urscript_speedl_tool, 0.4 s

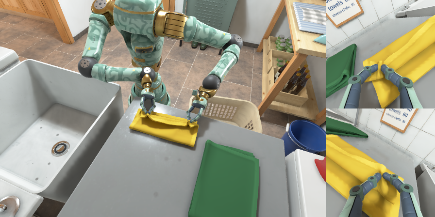R -46 515 402, 6 19 -98, -87 -47 -14, 1, tips 0 -4 98, 0 8 98. L 108 515 365, -52 29 -81, -66 47 59, 1, tips 0 5 97, 0 -7 98. Camera 1405, 1 78 63, 100 -2 0

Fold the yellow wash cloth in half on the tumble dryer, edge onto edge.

speedl(in_tool([-0.009, 0.013, 0.000, 0.00, 0.00, 0.00]), a=5) # right
rq_move(255) # right
set_thumb([0.000, 0.000, 0.000]) # right
set_index([0.000, 0.000, 0.000]) # right
speedl(in_tool([0.007, 0.011, 0.001, 0.00, 0.00, 0.00]), a=5) # left
rq_move(255) # left
set_thumb([0.000, 0.000, 0.000]) # left
set_index([0.000, 0.000, 0.000]) # left
